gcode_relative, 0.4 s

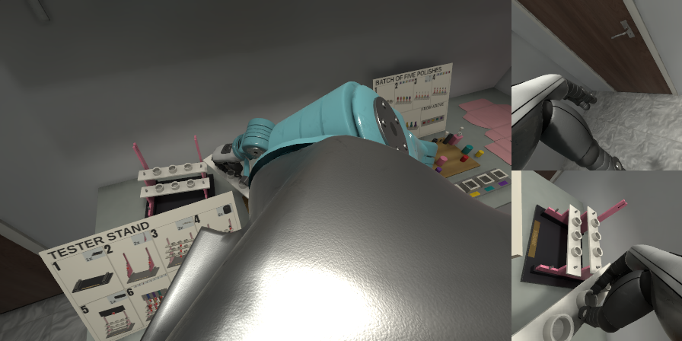R 265 -482 208, -3 -21 -98, 99 -11 0, 11, tips 16 29 124, 16 64 125, 7 45 63. L 443 235 552, 0 0 -100, -100 0 0, 96, tips 15 12 123, 21 -106 124, 4 -106 125. Base. Head -71 50. Camera 47 -73 749, 21 -61 -76, -95 -32 0

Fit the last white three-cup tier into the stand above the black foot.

T1 G91 G1 X44.9 Y24.2 Z-1.7 A0.1 B-0.1 C16.3 S0.0
